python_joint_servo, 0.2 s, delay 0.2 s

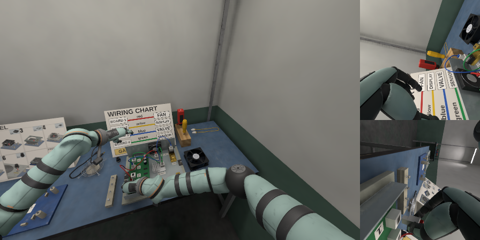R joints 72 4 -92 76 3 -25 29, 418 248 80, 69 36 -63, -36 92 14, 1, tips 14 28 104, 14 46 105, 6 38 53. L joints 24 54 -8 112 72 -58 -11, 547 281 244, 60 6 -80, -54 77 -35, 33, tips 13 -8 104, 13 -71 105, 5 -37 62. Torso joints 295. Base. Camera 123 5 642, 82 3 -57, 3 -100 0
right.servo_j([1.263, 0.078, -1.607, 1.334, 0.053, -0.440, 0.509])
right.gripper.move(0.001)
right.move_thumb(0.014, 0.028, 0.104)
right.move_index(0.014, 0.046, 0.105)
right.move_middle(0.006, 0.038, 0.053)
left.servo_j([0.422, 0.946, -0.140, 1.961, 1.259, -1.007, -0.198])
left.gripper.move(0.033)
left.move_thumb(0.013, -0.008, 0.104)
left.move_index(0.013, -0.071, 0.105)
left.move_middle(0.005, -0.037, 0.062)
torso.move(0.295)
base.move(0.000, 0.000, 0.000)

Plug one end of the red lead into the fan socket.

right.servo_j([1.364, 0.038, -1.675, 1.289, 0.212, -0.462, 0.519])
right.gripper.move(0.000)
right.move_thumb(0.016, 0.053, 0.093)
right.move_index(0.019, 0.020, 0.091)
left.servo_j([0.423, 0.945, -0.140, 1.961, 1.258, -1.008, -0.197])
